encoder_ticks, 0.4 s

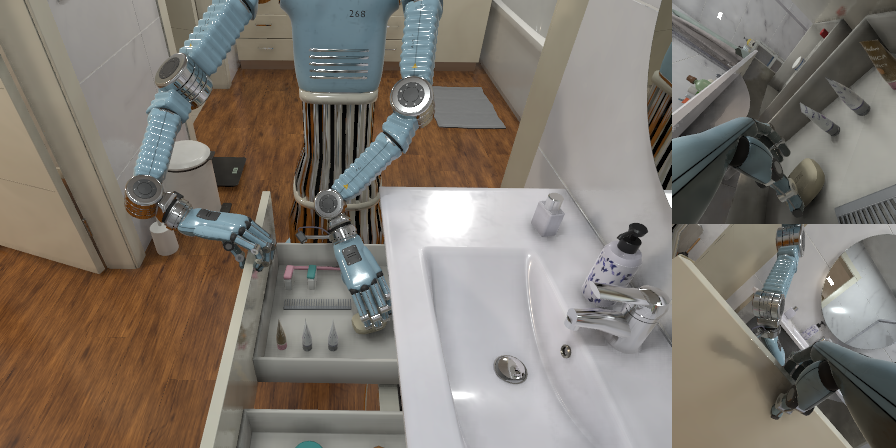R joints 47 39 -42 36 128 -73 -120, 561 -176 760, 21 20 -96, 0 98 20, 21, tips 16 70 128, 25 107 127, 6 108 127, -11 110 123, -27 113 106. L joints 56 8 -91 47 10 -68 101, 574 67 630, -8 25 -97, -95 -31 0, 70, tips 16 -46 128, 25 -133 128, 7 -133 128, -12 -133 123, -28 -135 106. Torso joints 395. Camera 1203 7 1404, -77 -1 -64, -1 100 1
2581,2489,1570,2459,3501,1219,683,21,16,70,128,25,107,127,6,108,127,-11,110,123,-27,113,106,2680,2141,1008,2581,2166,1274,3192,70,16,-46,128,25,-133,128,7,-133,128,-12,-133,123,-28,-135,106,395

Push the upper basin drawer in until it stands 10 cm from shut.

2578,2490,1573,2459,3504,1220,683,5,19,86,122,24,97,125,6,101,125,-11,106,122,-27,111,106,2775,2194,1039,2795,2244,1101,3161,69,17,-46,127,25,-132,127,7,-133,128,-12,-134,123,-28,-135,106,395
